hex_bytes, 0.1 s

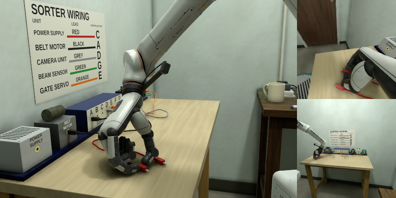R -25 303 626, 37 89 -26, -76 14 -63, 0, tips 24 50 155, 26 81 157, 9 62 105, -14 57 94, -31 56 85. Base. Camera 303, -1 20 98, 100 3 0

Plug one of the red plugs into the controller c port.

80A7FD7FC800800800FFF80D85C7CC80D7A57C08007F37E68007F37F380080D7F3800800800
